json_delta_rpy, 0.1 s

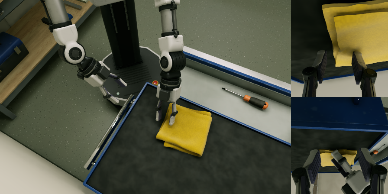R 653 -130 1055, 36 48 -80, -80 60 0, 60. L 780 8 995, 54 -28 -80, 66 73 19, 40. Camera 1087 -117 1766, -47 9 -88, 28 96 -5

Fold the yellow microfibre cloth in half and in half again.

{"left": {"position": {"x": -0.7, "y": -0.3, "z": -2.9}}}
